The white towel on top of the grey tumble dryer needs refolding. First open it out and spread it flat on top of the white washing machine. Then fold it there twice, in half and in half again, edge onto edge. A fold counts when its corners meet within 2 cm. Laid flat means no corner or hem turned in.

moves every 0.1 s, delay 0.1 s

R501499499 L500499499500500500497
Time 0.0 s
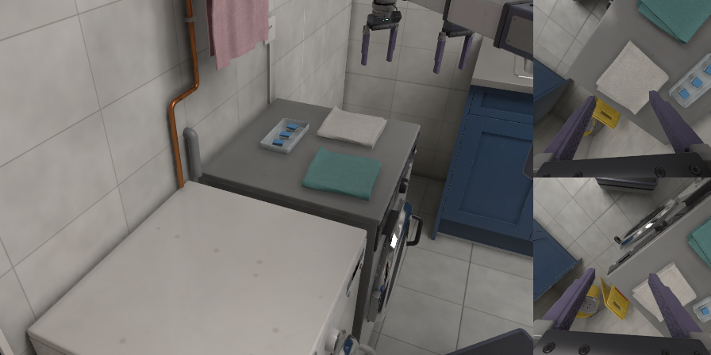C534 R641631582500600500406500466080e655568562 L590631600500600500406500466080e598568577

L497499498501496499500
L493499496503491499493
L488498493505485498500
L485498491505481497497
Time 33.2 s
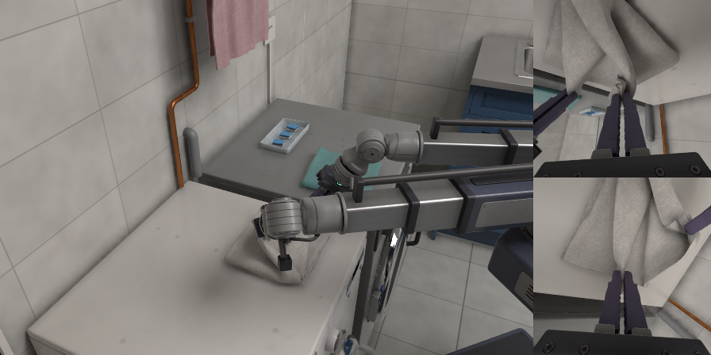C534 R524680470442581505419442490004e586629466 L502674450480572566405504468005e541629413

R498494502503496503500 L495507498484494519500
R498493502504495504500 L494502498484494519500
R497492502504495505500 L493497497485494519500
R497491501505495505500 L492492498485495520500
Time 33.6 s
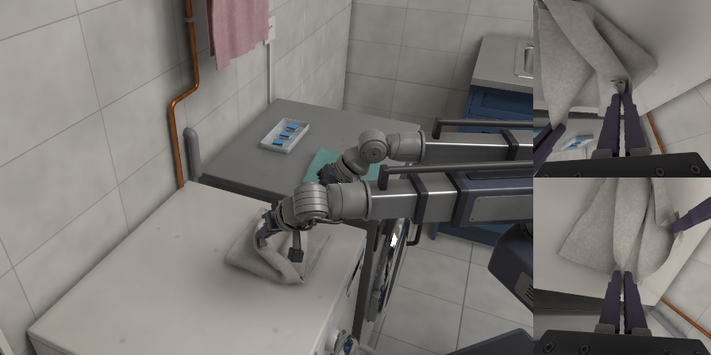C534 R523678471438578505422439483004e588629466 L499678449457577546411472463005e553629422

R496490502506494506500 L491488498485496520500
R495489502507493506500 L490484497486496520500
R494487503507493507500 L489480497486497520500
R493485503508493508500 L488476497486498521500
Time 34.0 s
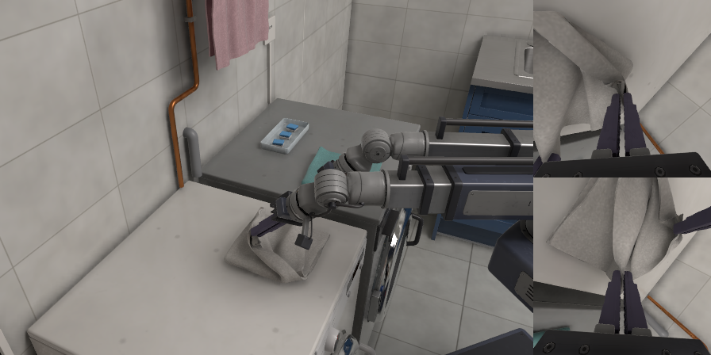C534 R521675471432573505429435472004e590629466 L495673447434570528425443467005e563629430

R493483504510492509500 L487472497486498521500
R491481504511491510500 L485469496486498521500
R488478506513491511500 L483465497487500521500
R483475508515491512500 L481464498488502520500
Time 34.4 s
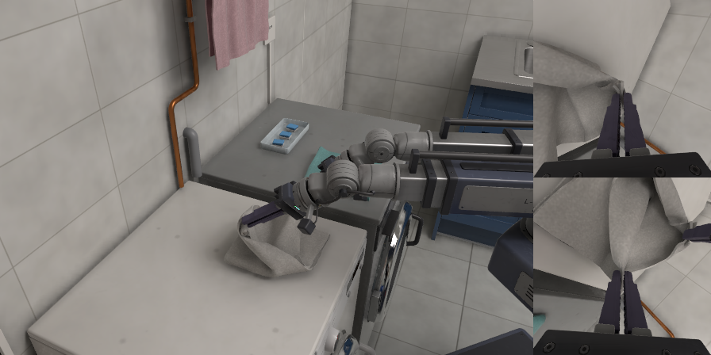C534 R517668473422562506442432455004e592629467 L489662446416553513445419480005e567629435

R476472514517491513500 L480467502489503518500
R469469519518492514500 L479470506490505516500
R464467523519493514500 L478472509491505514500
R464466524520494514500 L478474508491504513500
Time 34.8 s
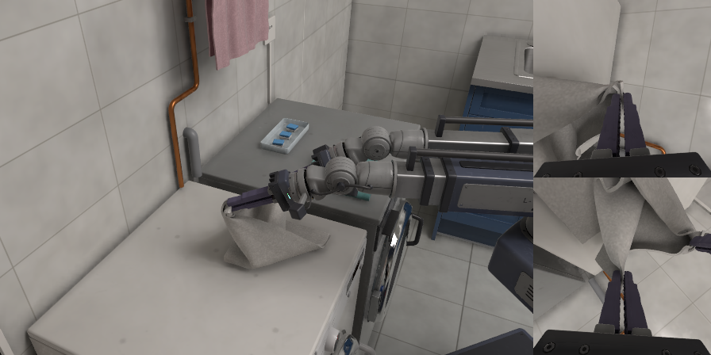C534 R508659477413548509458436435004e588629470 L482652446407536512463407494005e565629436

R465465525520496514500 L479475508491504513500
R466464524521496514500 L479475506491503513500
R470464520521497513500 L479475502491502513500
R474466519522498512500 L479475498491501512500
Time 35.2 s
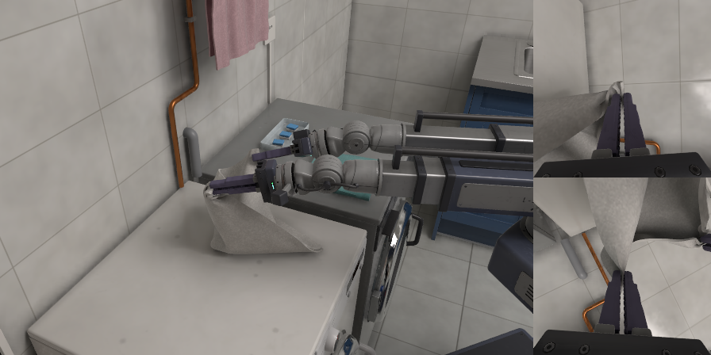C534 R492644488404524513476453415004e576629477 L471641449403519513482402509005e556629438

R478472519525498508500 L478480492490500510500
R481478518527498505500 L477484489489499508500
R484473513520499508500 L479476493493499511500
R486464506511500514500 L482465498498499516500
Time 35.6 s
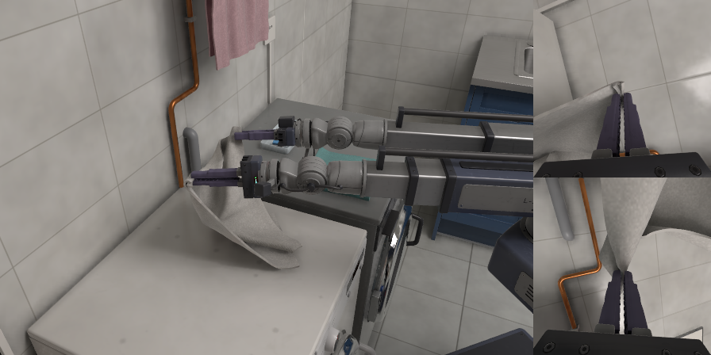C534 R482634495402508516483483403004e568629481 L462634446401508511495403523005e548629437

R488461505509500515500 L482461498499500517500
R488469510518502510500 L478467492495498515500
R487474513526504507500 L475472487493497513500
R488472512526505508500 L474470485493496514500
